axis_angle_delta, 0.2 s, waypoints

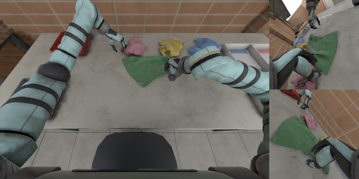R 475 -168 81, 4 0 -100, 98 18 4, 27, tips 13 20 104, 17 59 105, 3 60 105. L 632 86 85, -1 -4 -100, 3 100 -4, 26, tips 13 -20 104, 18 -58 105, 3 -59 105. Base. Head 0 49. Camera 194 -1 446, 46 0 -89, 0 -100 0

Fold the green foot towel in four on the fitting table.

right position: -0.4 4.8 -0.7; rotation: 0.25 -0.21 -0.95 2.1; gripper: 2.7; thumb: 0.0 0.0 0.0; index: 0.0 0.0 0.0; middle: 0.0 0.0 0.0
left position: 0.3 -0.4 -1.0; rotation: -0.30 0.05 -0.95 1.6; gripper: 2.6; thumb: 0.0 0.0 0.0; index: 0.0 0.0 0.0; middle: 0.0 0.0 0.0
base: 0.0 0.0 0.0
